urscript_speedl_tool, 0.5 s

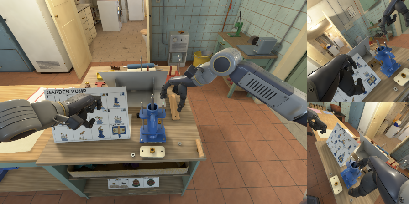R 70 379 406, -24 95 -18, -59 0 80, 75, tips 15 2 125, 24 92 126, 6 92 126, -10 40 66, -21 39 60. L -202 385 340, 17 95 26, -23 29 -93, 20, tips 17 -23 106, 17 -72 108, 6 -43 74, -10 -40 66, -21 -39 60. Base. Head 0 43. Camera 715, 0 68 73, 100 0 0

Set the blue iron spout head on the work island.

speedl(in_tool([0.013, 0.172, 0.041, 0.01, 0.02, -0.05]), a=5) # right
rq_move(57) # right
set_thumb([0.000, 0.000, 0.000]) # right
set_index([0.000, 0.000, 0.000]) # right
set_middle([0.000, 0.000, 0.000]) # right
set_ring([0.000, 0.000, 0.000]) # right
set_little([0.000, 0.000, 0.000]) # right
speedl(in_tool([-0.002, 0.000, 0.000, 0.00, 0.00, 0.00]), a=5) # left
rq_move(202) # left
set_thumb([0.000, 0.000, 0.000]) # left
set_index([0.000, 0.000, 0.000]) # left
set_middle([0.000, 0.000, 0.000]) # left
set_ring([0.000, 0.000, 0.000]) # left
set_little([0.000, 0.000, 0.000]) # left
set_base([0.000, 0.000, 0.000])
set_head([0.00, 0.00])
